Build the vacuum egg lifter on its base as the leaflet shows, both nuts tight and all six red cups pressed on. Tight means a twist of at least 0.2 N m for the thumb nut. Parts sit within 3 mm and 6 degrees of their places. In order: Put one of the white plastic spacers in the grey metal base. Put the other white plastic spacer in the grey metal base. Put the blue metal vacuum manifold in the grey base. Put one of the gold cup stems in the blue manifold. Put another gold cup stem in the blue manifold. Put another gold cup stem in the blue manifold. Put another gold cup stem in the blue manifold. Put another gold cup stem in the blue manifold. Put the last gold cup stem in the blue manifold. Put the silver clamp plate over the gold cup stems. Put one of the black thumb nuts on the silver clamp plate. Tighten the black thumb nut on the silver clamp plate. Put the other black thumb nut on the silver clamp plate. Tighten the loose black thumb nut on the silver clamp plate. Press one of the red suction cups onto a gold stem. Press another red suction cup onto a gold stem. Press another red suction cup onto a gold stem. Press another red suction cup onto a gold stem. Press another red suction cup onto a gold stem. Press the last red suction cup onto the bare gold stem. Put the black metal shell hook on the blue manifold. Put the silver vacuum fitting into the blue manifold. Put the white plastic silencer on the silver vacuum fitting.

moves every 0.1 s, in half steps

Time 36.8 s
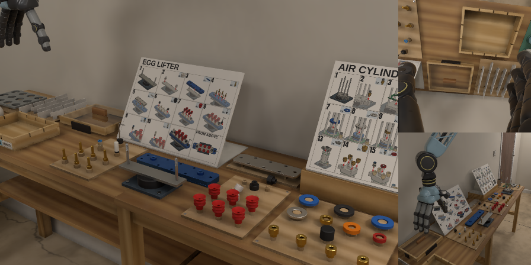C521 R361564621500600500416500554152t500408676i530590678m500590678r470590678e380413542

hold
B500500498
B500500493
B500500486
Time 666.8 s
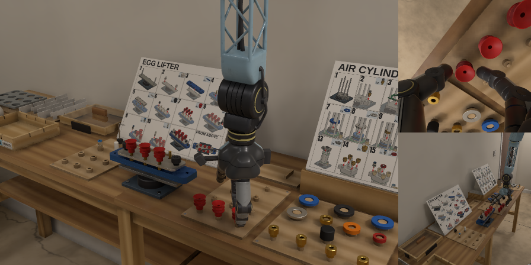C521 R521637478500600505495495600038t500468675i530624657m500530678r470624657e509453461

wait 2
R500500503t500502500i500499501m500496499r500499501
Rt500501500i500501500m500499500r500501500
Rt500504500m500496500
Rm500497501
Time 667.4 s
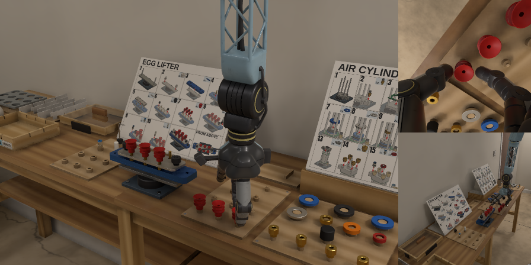C521 R522637478500600505495495600034t500470675i530625656m500528678r470625657e509453461

Rt500504500m500496500
Rt500504500m500496500
Rt500504500m500495500
Rt500500501m500499500
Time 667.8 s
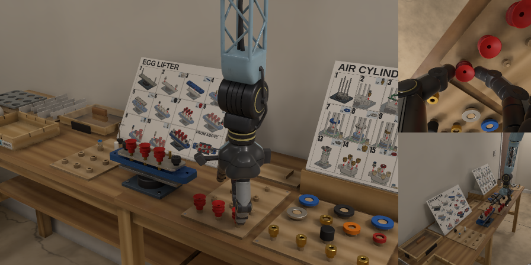C521 R522637478500600505495495600027t500474676i530625657m500524678r470624658e509453461

Rt500504499i500497502m500492497r500499501
Rt500508497i500493506m500486495r500495504
Rt500511496i500493506m500484494r500491507
Ri500492506r500492506
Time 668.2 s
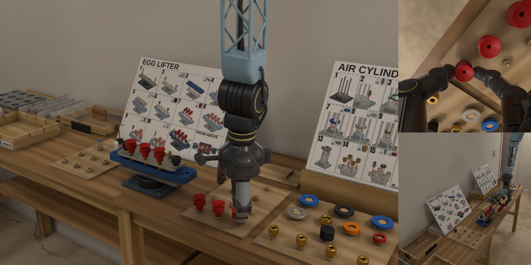C521 R522637478500600505495495600025t500474675i530619661m500522677r470618662e509453461

Rt500511496i500492506m500484494r500492506
Ri500492506r500492505
Ri500492505r500492505
R500498500i500492505r500492505
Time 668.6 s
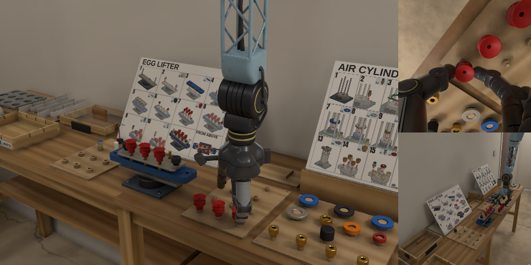C521 R522637478500600505495495600024t500475675i530610669m500522677r470608669e509453461

R500496500i500492505r500492505
R500492500i500492505r500492505
R500484500
R500478500
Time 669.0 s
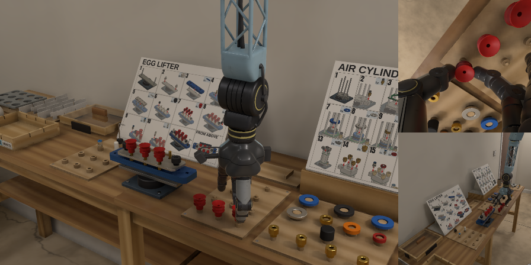C521 R522635478500600505495495600024t500475675i530600674m500522677r470599675e509451461

R500472500
R499468501
R497462506r500501499
R494456508
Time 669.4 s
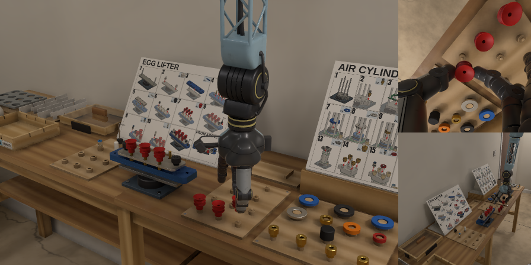C521 R521628478500600505495495600024t500475675i530599675m500522677r470598675e508445460

R491450511
R487446515m500484495r500498501
R484440518
R482432519
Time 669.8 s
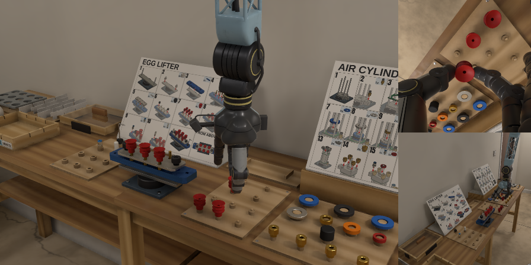C521 R519616482500600505495495600024t500475675i530599675m500522677r470598675e504434462

R478432523
R473438530499498501500
R463458543499490501500
R454476554499482501500
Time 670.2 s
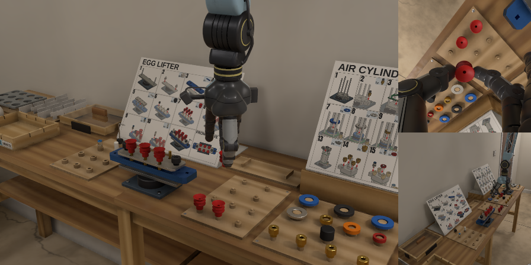C521 R513604488500600505492495600024t500475675i530599675m500522678r470597676e498421466

R448492562501478501500
R445498565501478501500
R444500563500480500500
R444500563500480500500
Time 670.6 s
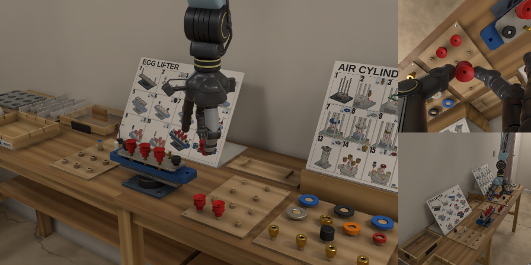C521 R502603501499600505477495597024t500475675i530599675m500522678r470597676e491420478

R441500563500478500500
R443502562500478500500
R443502562500478500500
R443502564500478500500
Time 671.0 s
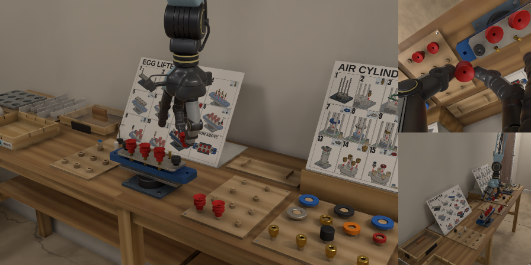C521 R489603515498600505461495592024t500475675i530599675m500522678r470597676e483420491

R445500562500480500500
R450498558500482500500
R454500551500482500500
R459502547500484500500
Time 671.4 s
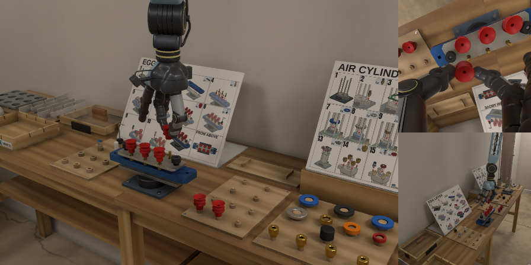C521 R478603527498600504449495586024t500475675i530599675m500522678r470597676e474421501

R465500541500486500500
R469500537500488500500
R473502530501490501500
R478504526501492501500
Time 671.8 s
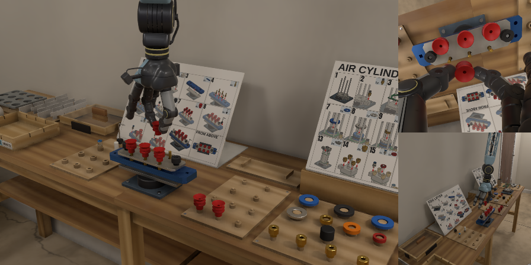C521 R471603535497600504441495580024t500475675i530599675m500522678r470597676e470422506

R488510517500494500500
R494514508
R497514503
R500510500
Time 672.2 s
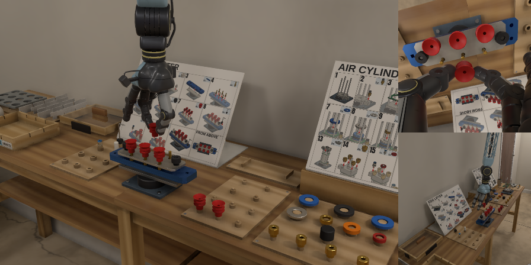C521 R470606538497600504439495579024t500475675i530599675m500522678r470597676e469424508

R500506497
R499502499
hold
hold
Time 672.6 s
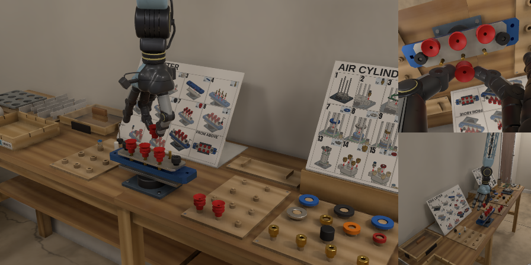C521 R469607537497600504439495579024t500475675i530599675m500522678r470597676e468425508

Rt500513495i500501499m500479492r500500499
R500506500t500522491m500468485r500501499
R500510500t500525490i500500499m500463482r500500499
R500512500i500498501r500499500
R500510500i500496502m500462482r500498501
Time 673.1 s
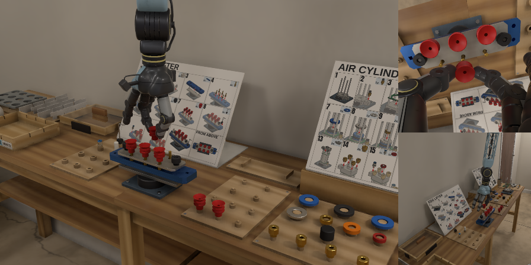C521 R469608537497600504439495579023t500476675i530599675m500522677r470596675e469427509

R500512500m500462481
R500512500
R500512500
R501510499
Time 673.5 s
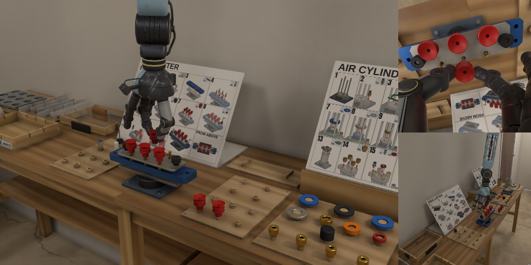C521 R469611537497600504439495579023t500476675i530596676m500522677r470595676e469429510

R501510499
R501510499
R500508500
R500506500
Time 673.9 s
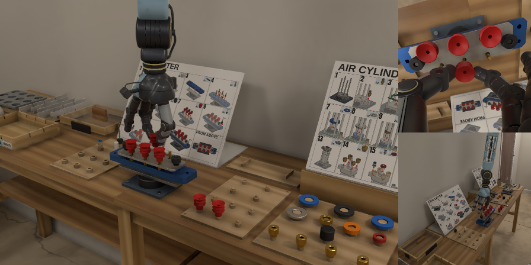C521 R470613537497600504439495579023t500476675i530596676m500522677r470595676e469431511

R500506500
R500506500
R499504501
R499504501
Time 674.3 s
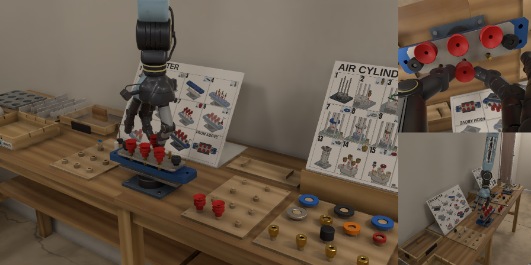C521 R470614538497600504439495579023t500476675i530596676m500522677r470595676e469432511

R500504500
R501506499
hold
R499504499
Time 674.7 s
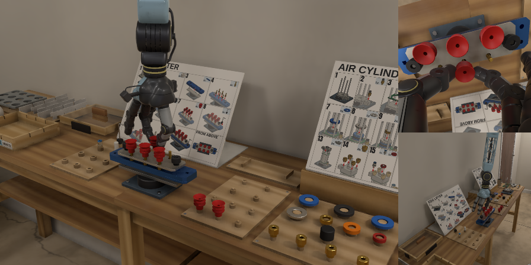C521 R470615538497600504439495579023t500476675i530596676m500522677r470595676e469433511

R499504499
R500506500
R500506500
R500506500
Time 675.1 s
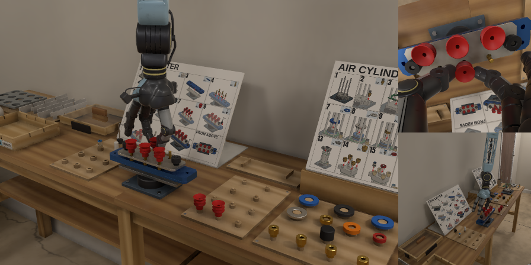C521 R470616537497600504439495579023t500476675i530596676m500522677r470595676e469434512

hold
R499502499
R499502499
R500504500
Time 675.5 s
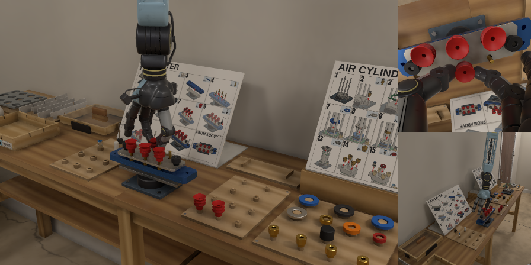C521 R470617537497600504439495579023t500476675i530596676m500522677r470595676e469434512

R500506500
R499508499
hold
R500510500
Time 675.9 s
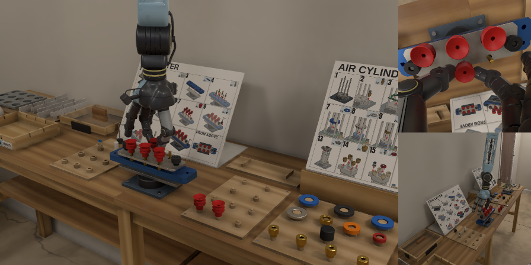C521 R470617537497600504439495579023t500476675i530596676m500522677r470595676e469435512

R500512500
hold
R499514499
hold
R500500500
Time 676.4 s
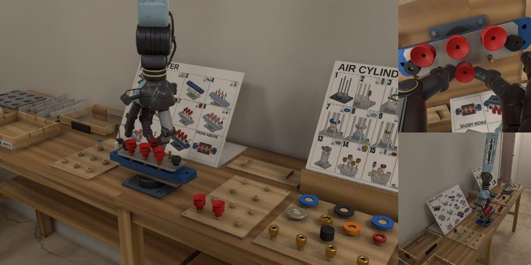C521 R470617537497600504439495579022t500476675i530596676m500522677r470595676e469435512

hold
hold
hold
hold
